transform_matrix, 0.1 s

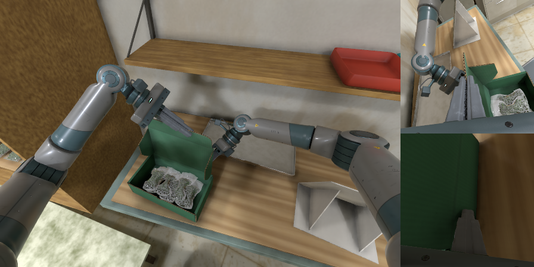R 548 -2 895, -34 66 -67, 63 -36 -69, 0. L 537 38 1130, -15 -75 -65, -88 40 -26, 2. Base. Head 0 46. Camera 138 0 1540, 69 0 -72, 0 -100 0
right matrix: 0.692 0.634 -0.345 0.548 0.658 -0.359 0.662 -0.002 0.296 -0.685 -0.666 0.895; gripper: 0.000
left matrix: -0.453 -0.878 -0.151 0.537 -0.528 0.401 -0.749 0.038 0.718 -0.260 -0.645 1.130; gripper: 0.002
base: 0.000 0.000 0.000
head: -0.002 0.802

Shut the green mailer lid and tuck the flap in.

right matrix: 0.692 0.633 -0.345 0.547 0.658 -0.358 0.662 -0.002 0.295 -0.686 -0.665 0.895
left matrix: -0.557 -0.829 -0.058 0.528 -0.479 0.377 -0.793 0.043 0.679 -0.413 -0.607 1.127; gripper: 0.000
